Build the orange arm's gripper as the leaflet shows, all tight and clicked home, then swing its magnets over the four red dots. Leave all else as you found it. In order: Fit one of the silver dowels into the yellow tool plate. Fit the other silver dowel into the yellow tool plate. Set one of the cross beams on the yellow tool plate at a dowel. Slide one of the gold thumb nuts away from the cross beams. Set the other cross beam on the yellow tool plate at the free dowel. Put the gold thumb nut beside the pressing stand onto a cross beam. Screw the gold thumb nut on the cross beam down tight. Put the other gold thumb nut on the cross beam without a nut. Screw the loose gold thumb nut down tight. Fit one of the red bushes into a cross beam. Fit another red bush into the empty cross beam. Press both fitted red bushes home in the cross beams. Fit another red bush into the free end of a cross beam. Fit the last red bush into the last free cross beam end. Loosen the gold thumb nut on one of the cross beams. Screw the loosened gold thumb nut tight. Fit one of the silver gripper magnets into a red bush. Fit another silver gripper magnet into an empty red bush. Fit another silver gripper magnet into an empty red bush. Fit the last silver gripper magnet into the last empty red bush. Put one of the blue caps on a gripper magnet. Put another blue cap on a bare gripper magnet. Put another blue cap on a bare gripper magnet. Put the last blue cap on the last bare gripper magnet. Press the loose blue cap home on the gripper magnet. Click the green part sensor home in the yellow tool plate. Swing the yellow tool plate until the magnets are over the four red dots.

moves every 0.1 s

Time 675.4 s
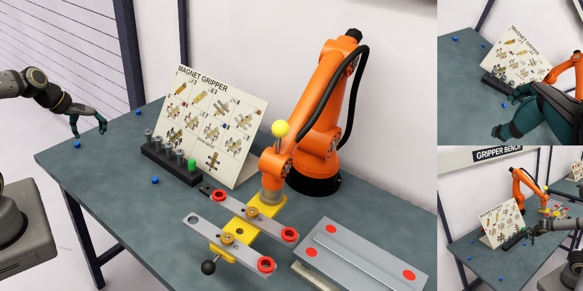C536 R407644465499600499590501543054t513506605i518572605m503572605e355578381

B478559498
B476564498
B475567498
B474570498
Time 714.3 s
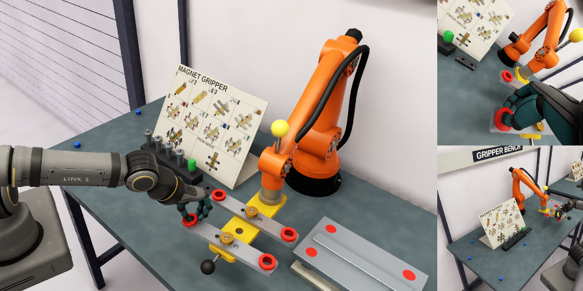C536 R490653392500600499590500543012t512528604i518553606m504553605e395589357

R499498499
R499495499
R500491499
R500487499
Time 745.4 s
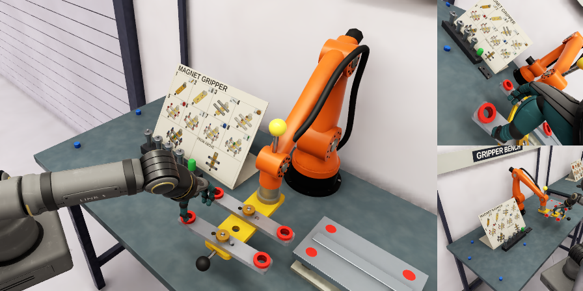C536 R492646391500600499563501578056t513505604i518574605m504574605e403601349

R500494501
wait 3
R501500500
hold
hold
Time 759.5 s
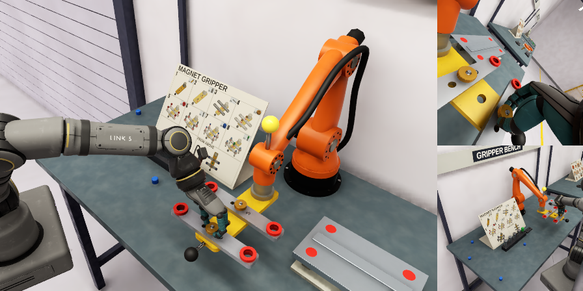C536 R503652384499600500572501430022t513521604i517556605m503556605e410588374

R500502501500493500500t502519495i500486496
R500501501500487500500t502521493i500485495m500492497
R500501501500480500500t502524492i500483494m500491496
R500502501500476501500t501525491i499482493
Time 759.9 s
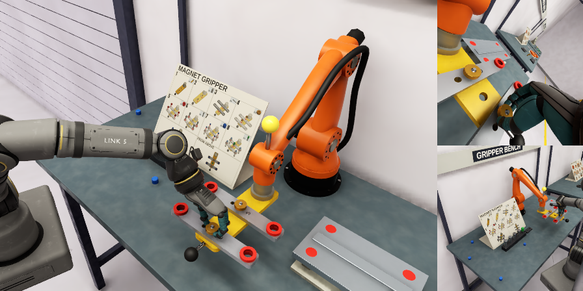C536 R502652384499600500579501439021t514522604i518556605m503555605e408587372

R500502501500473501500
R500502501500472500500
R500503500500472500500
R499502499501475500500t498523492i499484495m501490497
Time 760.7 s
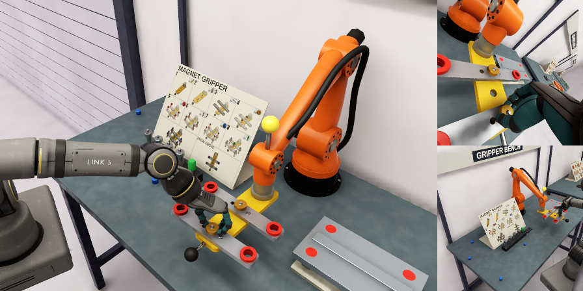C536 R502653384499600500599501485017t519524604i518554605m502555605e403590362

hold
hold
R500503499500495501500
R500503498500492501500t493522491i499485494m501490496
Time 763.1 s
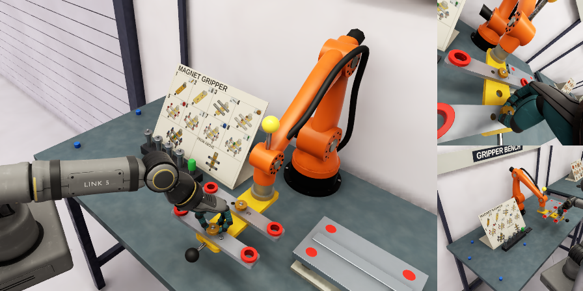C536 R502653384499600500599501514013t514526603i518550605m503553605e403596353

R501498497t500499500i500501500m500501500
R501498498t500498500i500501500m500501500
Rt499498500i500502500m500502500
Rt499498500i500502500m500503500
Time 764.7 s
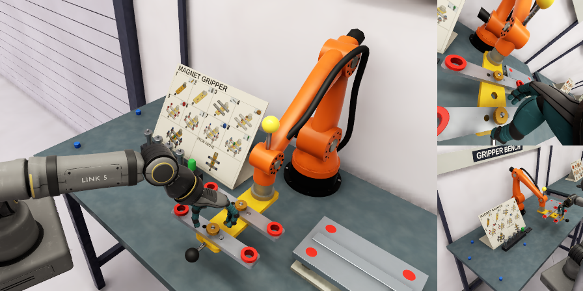C536 R502648384499600500599501514059t513503604i518575605m504574605e403596354

hold
hold
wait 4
R500500500500503500500t500506501i500494501m500496500
R500500500500506500500t500507501m500495500
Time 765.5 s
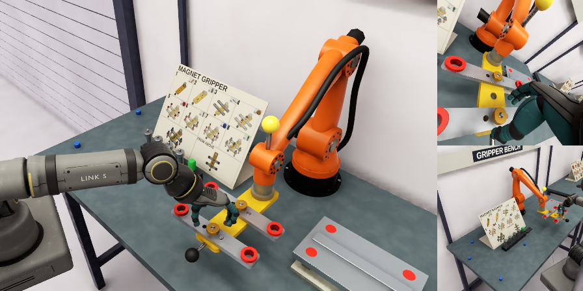C536 R502647384498600500599502513057t513504604i518574605m504574605e403595354

R500500500500512500500t500506500i500494500m500495500
R501500500500516500500t499500500i500501500m500499500
R501501501500520500500t500506499i500496499m500497499
R501502501499522500500t500501500i500499500m500498500
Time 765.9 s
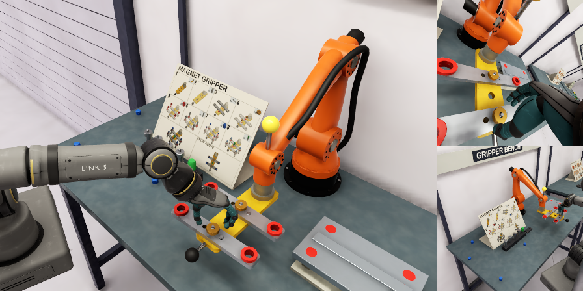C536 R502647384498600500600502497048t513509605i518570605m504570605e402592358

R500502501499524500500t500507500i500495500m500497500
R500501500499525499500t500499500i500500501m500499500
R500501500500525499500i500501500
R500501500500525500500
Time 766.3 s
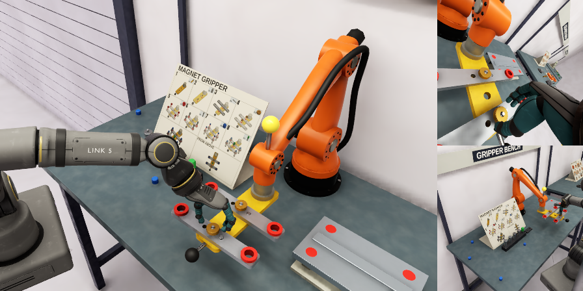C536 R502648384499600500595501469042t513512604i518567606m504567605e403587366

R501501500500524500500
R501502500500524500500
R501502500499524500500
R501502500500525500500
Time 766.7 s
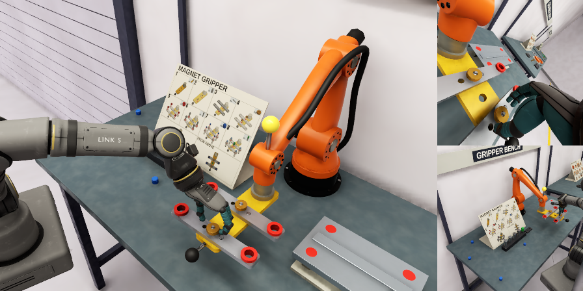C536 R503649384499600501583501444044t513511604i518568605m504567605e406587372

R501502500499525500500
R501502500500525500500
R501503499499523500500
R501503499500521500500
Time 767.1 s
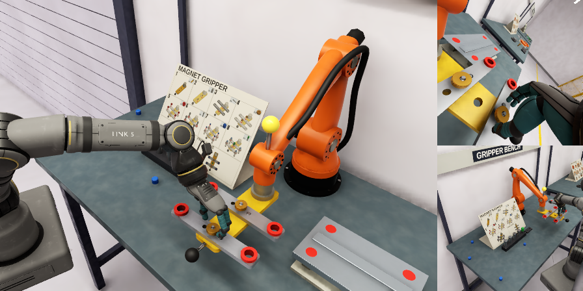C536 R503650384499600501564501423044t513511604i518568605m504567605e411589375

R500505500500515500500
R500506501
R499506501e504504496
hold
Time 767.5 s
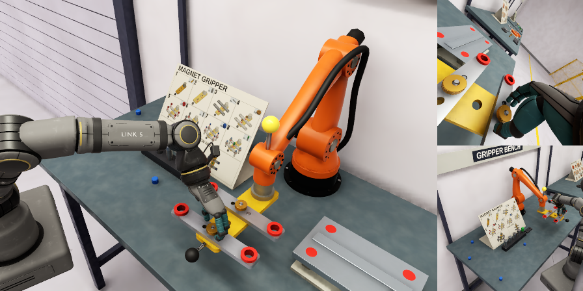C536 R503651384499600501553501415044t513511604i518568605m504567605e414590376

R500502500
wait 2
R500500500
hold
R500500500
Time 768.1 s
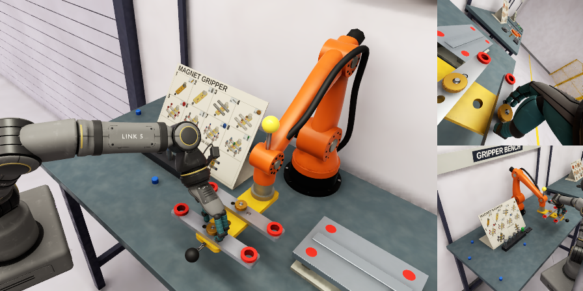C536 R503652384499600501553501415044t513511604i518568605m504567605e414591375

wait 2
Rt500505500i500495500m500495500
R500500499
Rt500505500i500495500
Rt500504500i500495500m500495500
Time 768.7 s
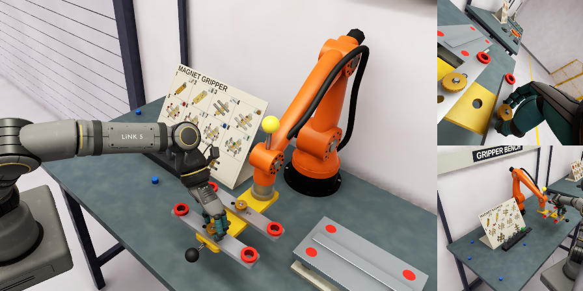C536 R503652383499600501553501415035t513515604i518563605m504563605e414591375

Rt500504500i500495500m500495500
Rt500504500i500495500
Rt500504500i500495500m500495500
Rt500504500i500495500m500495500
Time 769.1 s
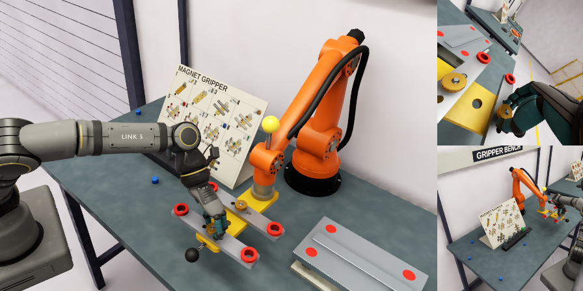C536 R503652383499600501553501415026t513519604i518558605m504558605e414591375

Rt500504500i500499500
Rt500504499i500496499m500499499
Rt501515496i499490497m500496498
Rt502524492i499484495m500493497
Rt502526491i499482494m500491497
R501500500t502526491i499481494m500491497
R501501500
hold
R500502500500499500500t503526490
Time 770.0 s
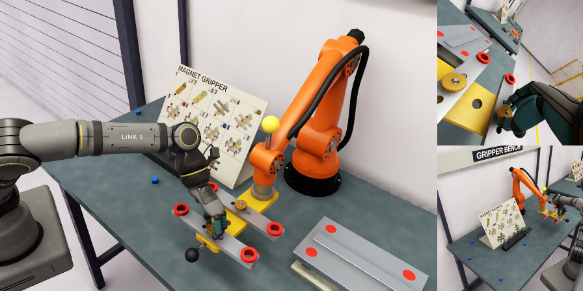C536 R503652383499600501553501415021t513522604i517556605m503555605e414591375

R500502500500496500500
R500501500500493500500
R501501499500489501500
R501501499500488501500
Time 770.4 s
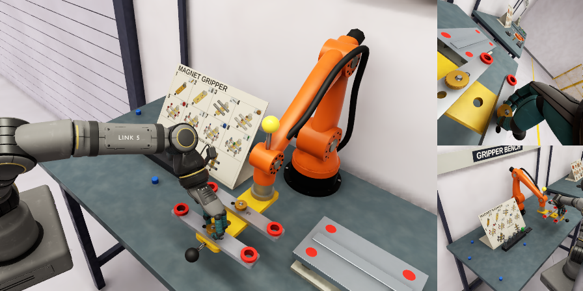C536 R503652383499600501560501420021t513522604i517556606m503555605e413590374

R501501499500489500500
R501501499500492500500
hold
Rt501526490i500482493
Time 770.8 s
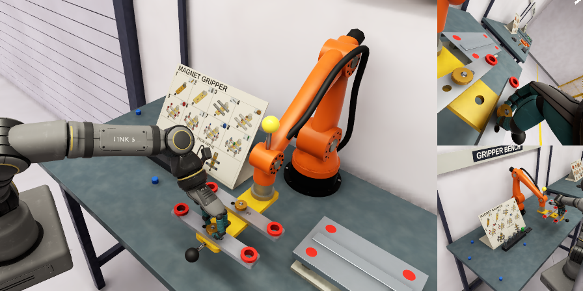C536 R503652383499600501567501425021t514522604i517556606m503555605e411590373

hold
hold
R501501499500495500500
R500501499500490500500
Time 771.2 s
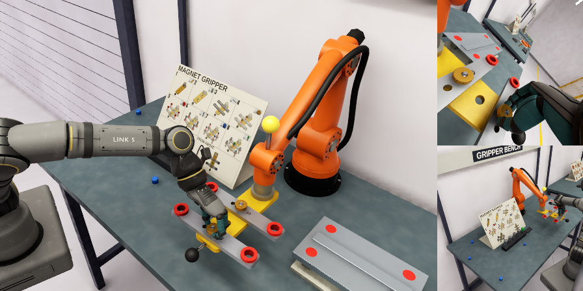C536 R503652383499600501568501427021t513521604i517556605m503554605e411589372

R500501499500486500500
R500501499500486500500
R500501499500489500500
hold
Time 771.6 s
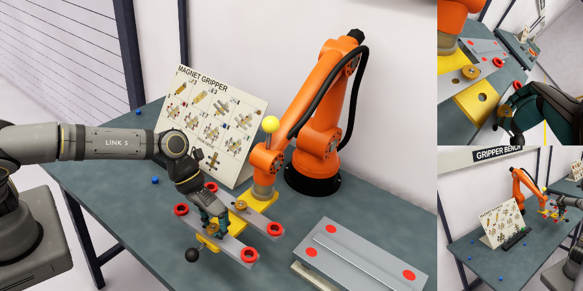C536 R503652383499600501578501438021t513522604i517556605m503554605e408588370

hold
hold
R501501499500495501500
R501501499500491501500
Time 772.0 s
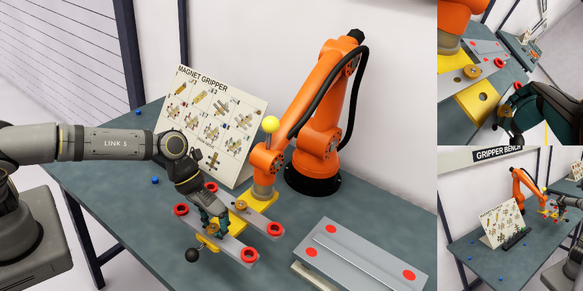C536 R503652383499600501580501441021t513522604i517556605m503554605e408588370

R501501500500487500500t501526491
R500501500500486500500
R500501500500489500500
hold
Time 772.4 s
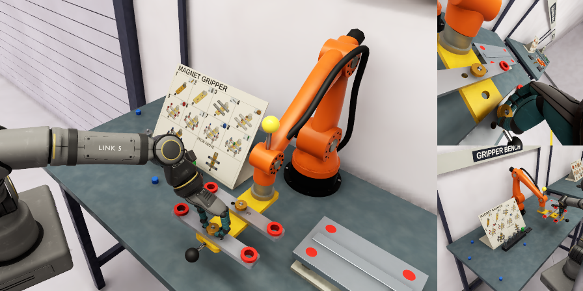C536 R503652383499600500587501452021t513522604i517556605m503554605e406588367

hold
hold
R500501499500495500500
R500501499500491500500
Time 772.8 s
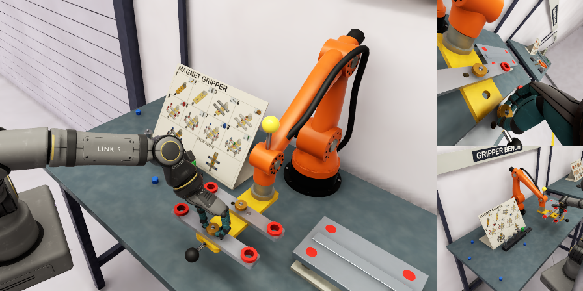C536 R503652383499600500589501455021t512521604i517556605m503554605e406588367

R501501499500487500500
R501501500500486500500
R501500500500489500500
hold
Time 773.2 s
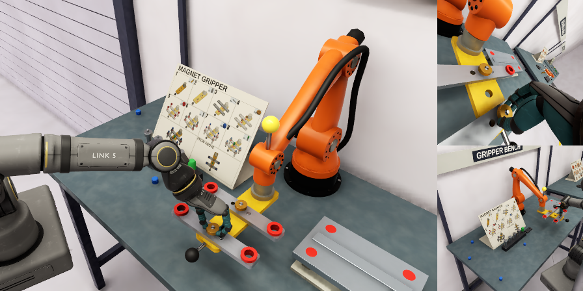C536 R503652383499600500595501468021t512521604i517556605m503554605e404589364

hold
hold
hold
R501501500500495500500
R501501500500490500500
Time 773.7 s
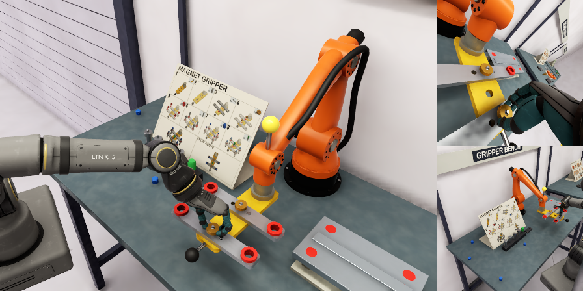C536 R503652383499600500596501472021t512521604i517555605m503554605e404590363

R501501499500486500500
R501500499500486500500
R501500499500490500500
hold
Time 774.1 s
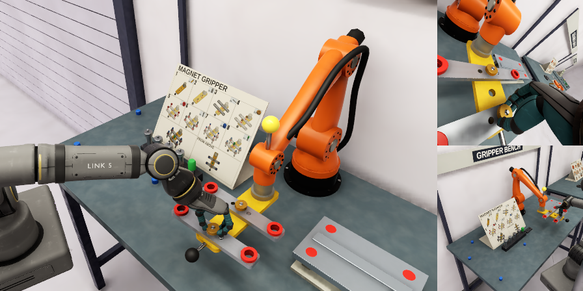C536 R502652383499600500599501485021t512521604i517555605m503554605e403591359

hold
hold
Rt501521494i500487496m501495499
Rt500507499i500495499m500498500
Rt500499500i500501500m500501500
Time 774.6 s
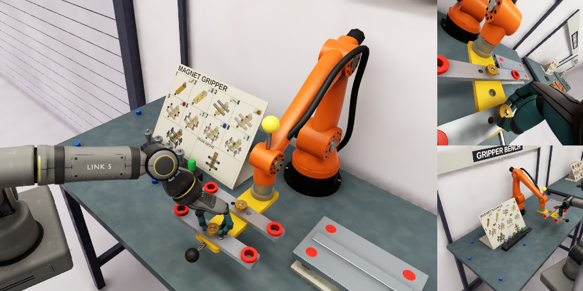C536 R502652383499600500599501486022t512521605i517556605m503555605e403592359

Rt500499500
Rt500499500i500502500m500502500
Rt500498500i500502500m500503500
Rt500495499i500506500m500506500
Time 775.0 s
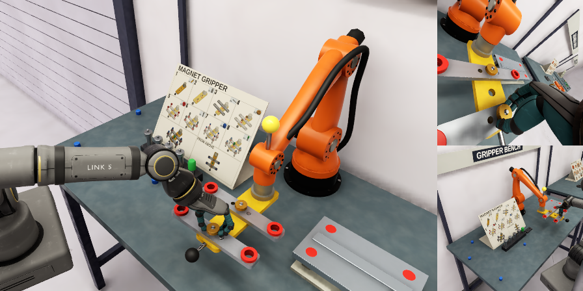C536 R503652383499600500599501486027t512518605i517558605m503557605e403592359

Rt500489499i500511500m500511500
Rt500487499i500515500m500515500
Rt501490500i500511500m501512500
hold
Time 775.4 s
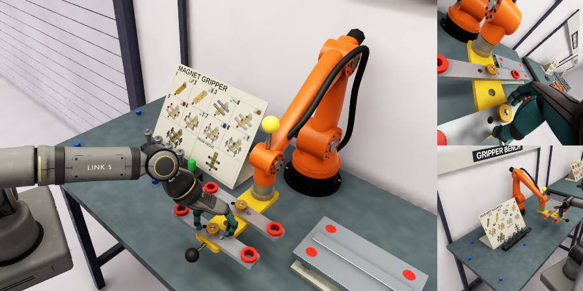C536 R503652383499600500599501486054t512506604i517572605m503572605e403592359

hold
hold
R500497500m500501500
R500494500500499500500t500501500
R500489500500497500500
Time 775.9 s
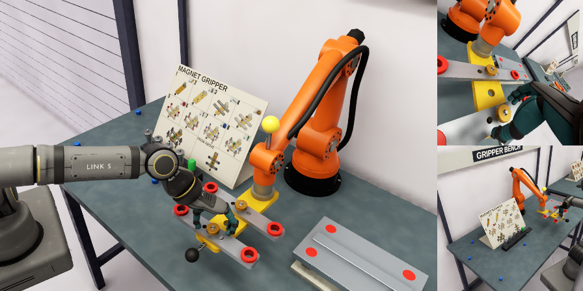C536 R503651383499600500599501486056t513504604i517573605m504573605e403592359

R500485501500494500500
R497485503500489500500
R493489506500485500500
R489494510500480500500
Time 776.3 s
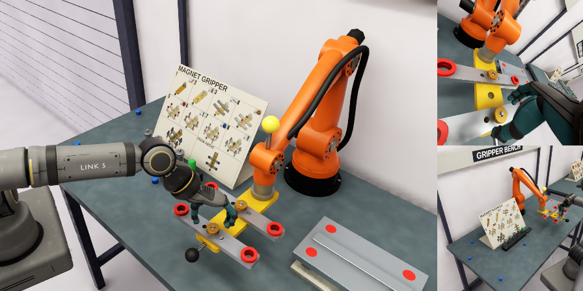C536 R501647384499600500600501499056t513505604i517573605m504574605e402592357

R486498513500477500500
R485500515500475500500
R484501515500474500500
R483502515500474500500
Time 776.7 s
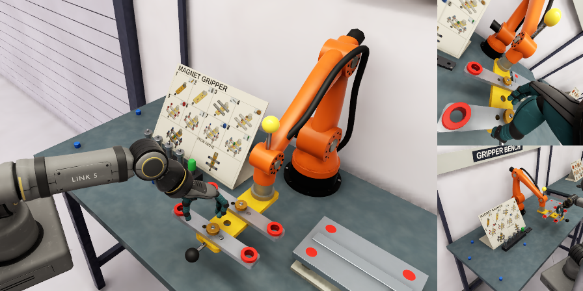C536 R496647388499600499597501524056t513505604i517573605m504574605e399596351

R482502514500474500500
R482501514500474501500
R483500515500474501500e503523483
R484500514500475501500
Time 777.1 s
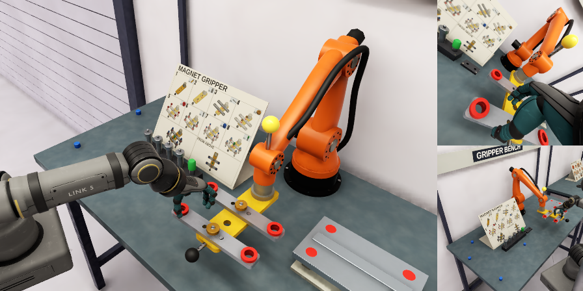C536 R490647393499600499584501555056t513505604i517573605m504574605e399603345

R485501514500476500500
R488505511500480500500
R492510509500486500500
R496517505
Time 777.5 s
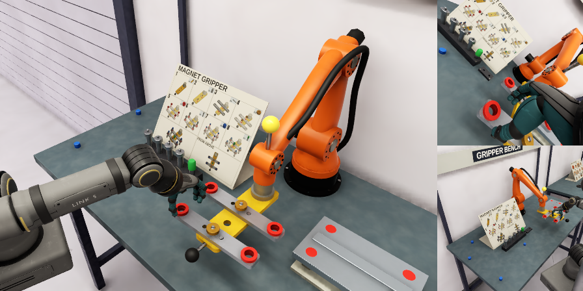C536 R486649396500600499570501571056t513505604i517573605m504574605e400609341

R499521503500497501500
R500520502
R500517501
R500512500
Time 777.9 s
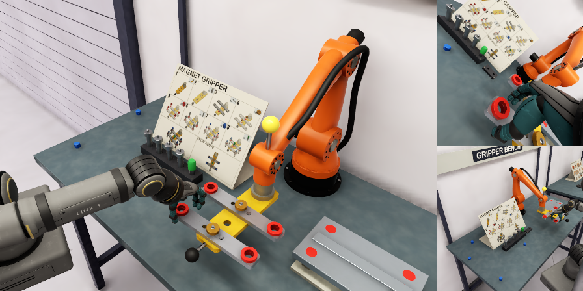C536 R485655397499600499569501573056t513505604i517573605m504574605e401611340

R500508500
R501504500
hold
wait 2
R501500501
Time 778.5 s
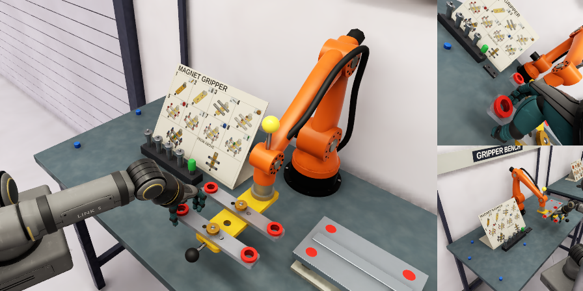C536 R485657397499600499569501573056t513505604i517573605m504574605e401611340

hold
R502500502
R503499502
R503499503
R503499503
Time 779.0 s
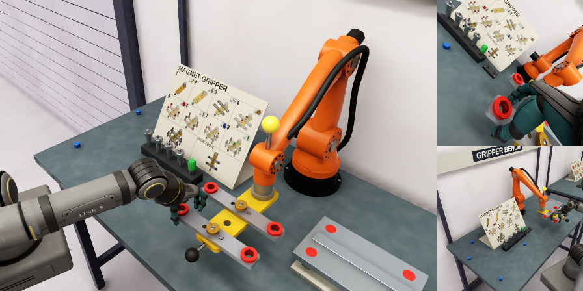C536 R486657397499600499569501573056t513505604i517573605m504574605e402611341

R503500503
R503500503
R503500503
hold
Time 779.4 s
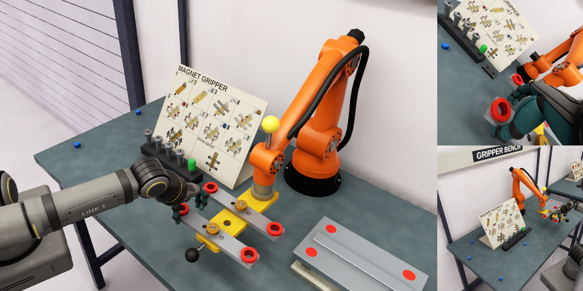C536 R487657398499600499569501573056t513505604i517573605m504574605e403611341

R502500502
hold
hold
hold
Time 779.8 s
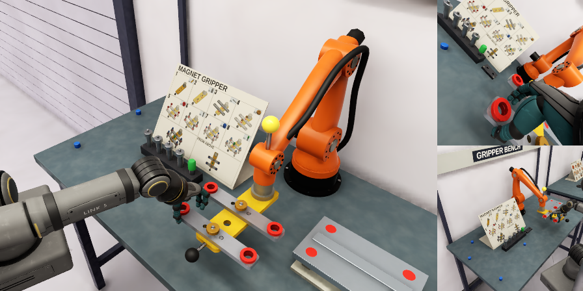C536 R487657399499600499569501573056t513505604i517573605m504574605e403611341

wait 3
R501500501
hold
R501500502
hold
R501500501
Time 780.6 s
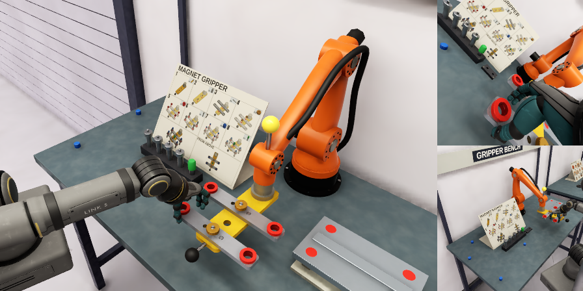C536 R487657399499600499569501573056t513505604i517573605m504574605e404611342

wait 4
R501500501
R501499502
hold
hold
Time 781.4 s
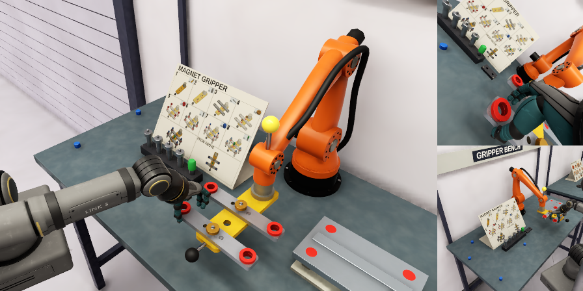C536 R488657399499600499569501573056t513505604i517573605m504574605e404611342

hold
R501500500
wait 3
R499498499
R497495497
R496490496
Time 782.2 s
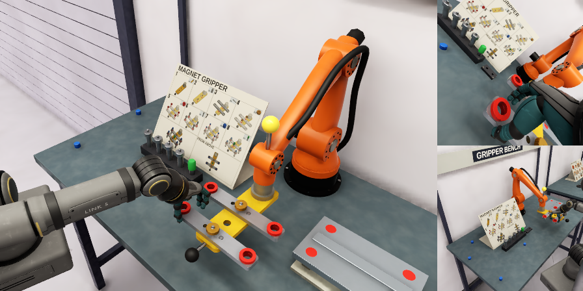C536 R488656399499600499569501573056t513505604i517573605m504574605e404611342

R497485497
R498480499e498498500
R500478500500501500500
R504480497500504500500
